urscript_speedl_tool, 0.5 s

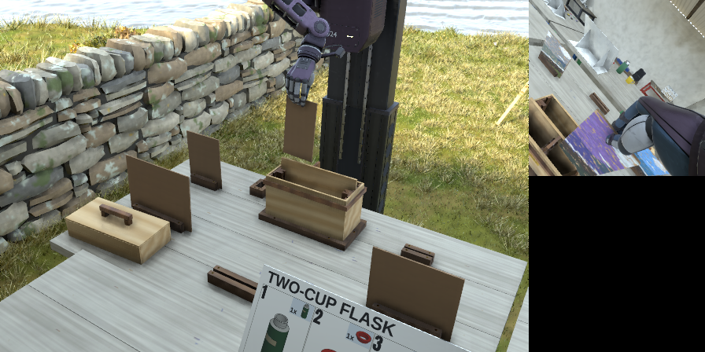R 106 537 1366, -7 99 -8, -40 -10 -91, 0, tips 14 32 104, 17 44 106, 4 42 104, -10 39 102, -23 39 92. Base. Camera 893, 0 49 87, 100 -1 0

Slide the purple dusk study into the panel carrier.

speedl(in_tool([0.003, -0.002, 0.044, -0.01, 0.01, -0.02]), a=5)
rq_move(255)
set_thumb([0.000, 0.000, 0.000])
set_index([-0.001, -0.004, -0.002])
set_middle([0.000, 0.000, 0.000])
set_ring([0.000, 0.000, 0.000])
set_little([0.000, 0.000, 0.000])
set_base([0.000, 0.000, 0.000])
